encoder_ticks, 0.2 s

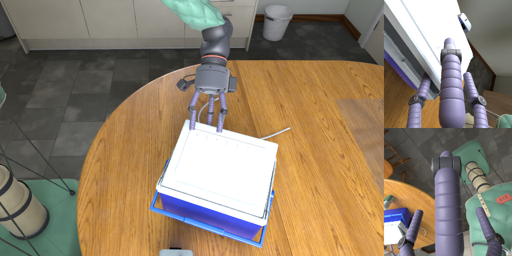R joints -33 29 21 81 -19 63 44, 488 82 1234, 0 0 -100, 0 -100 0, 102. L joints 97 46 16 52 54 77 -54, 142 780 1014, 78 -14 -60, 57 -23 79, 61. Torso joints 405. Camera 578 699 1515, -66 7 -75, 7 100 3
1670,2372,2285,2964,1835,2761,2546,102,3154,2572,2234,2641,2664,2919,1436,61,405

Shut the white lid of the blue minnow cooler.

1670,2373,2285,2964,1835,2761,2546,102,3168,2651,2210,2577,2679,2963,1439,61,405
